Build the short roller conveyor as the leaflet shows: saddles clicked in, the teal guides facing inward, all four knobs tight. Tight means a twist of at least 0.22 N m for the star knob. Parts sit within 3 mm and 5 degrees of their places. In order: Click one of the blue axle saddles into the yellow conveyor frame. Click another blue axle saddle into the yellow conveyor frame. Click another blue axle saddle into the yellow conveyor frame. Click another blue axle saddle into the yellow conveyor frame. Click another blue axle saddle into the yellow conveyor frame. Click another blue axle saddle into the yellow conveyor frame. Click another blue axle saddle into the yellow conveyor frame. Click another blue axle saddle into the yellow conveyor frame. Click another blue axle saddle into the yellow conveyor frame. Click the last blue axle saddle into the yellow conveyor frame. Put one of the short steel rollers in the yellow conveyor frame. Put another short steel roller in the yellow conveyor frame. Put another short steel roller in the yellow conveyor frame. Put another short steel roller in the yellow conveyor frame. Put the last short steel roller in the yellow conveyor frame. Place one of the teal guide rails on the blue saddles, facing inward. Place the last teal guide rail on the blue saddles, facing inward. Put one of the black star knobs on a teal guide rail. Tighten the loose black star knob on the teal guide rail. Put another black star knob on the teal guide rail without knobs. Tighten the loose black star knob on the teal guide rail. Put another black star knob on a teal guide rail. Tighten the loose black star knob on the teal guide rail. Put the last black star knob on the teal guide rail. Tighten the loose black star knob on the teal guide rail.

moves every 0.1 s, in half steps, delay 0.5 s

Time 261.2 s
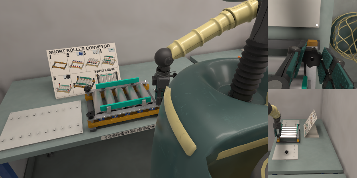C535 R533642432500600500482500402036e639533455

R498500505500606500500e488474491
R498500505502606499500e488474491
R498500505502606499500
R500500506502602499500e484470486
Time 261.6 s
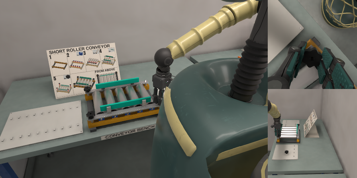C535 R533642432500600500418500443036e637529453

R500500506502594499515
R500500506502564499512e491482493
hold
R500500500500506500500
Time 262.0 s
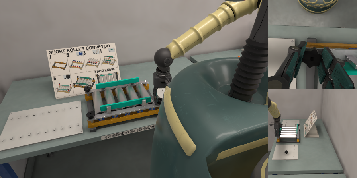C535 R532642432500600500402500518036e634523451

hold
hold
hold
R500500500500462500500
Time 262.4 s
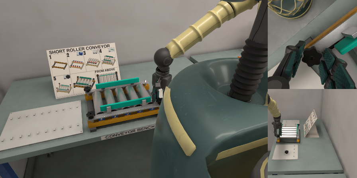C535 R532642433500600500426500567048e632519449

R501500497500422500500e512520509
R501500497500404500500e517528513
R500500500500398500500e515530512
R498500501500396500500e512528510
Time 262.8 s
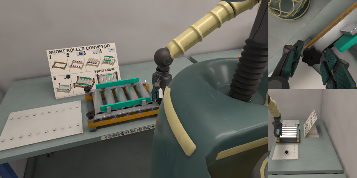C535 R532642433500600500427500568048e632519449

R497500499500396500500e512528510
R499500498500396500500e512524510
R500500500500396500500e510524509
R500500500500396500500e512524509
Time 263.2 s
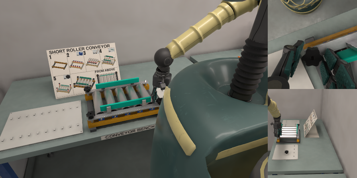C535 R533642432500600500402500518048e635524452

R499500498500396500500
R499500498500396500500e509520507
R498498501500396500500e509524507
R500500500500396500500
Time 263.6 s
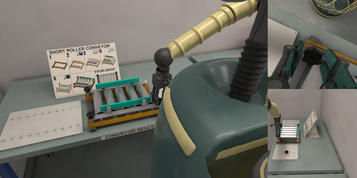C535 R533642432500600500418500443048e637530454

R500500500500396500500e506520506
R499500498500396500500
R499500498500396500500e506520506
R499500498500396500500
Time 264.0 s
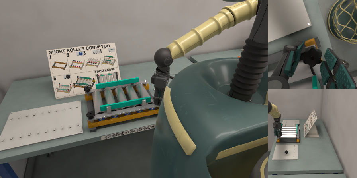C535 R532642432500600500482500402048e639535455

R500500500500396500500e508520505
R498498501501396502500
R500500500500396500500e508520505
R500502500500396500500
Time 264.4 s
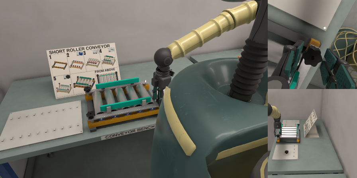C535 R533642432500600500557500418048e641539457

R500502500500394500500e506518504
R499500498500394500500
R499500498500396500500e504516505
R497500499500398500500
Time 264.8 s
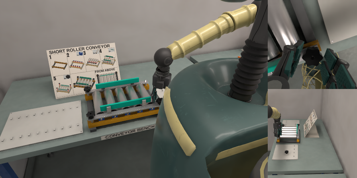C535 R532642432500600500598500483048e642542458

R498500501500402500500e504516505
R500500500500410500460
R500500500500442500460
R500498500500478500460
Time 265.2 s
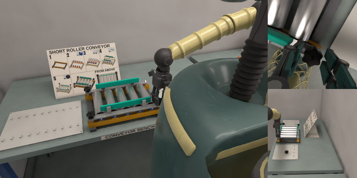C535 R533642432500600500581500558048e643546459

R500498500500498500490
R500498500500506500490e502506499
R500498500500536500490e502502499
R500498500500572500490
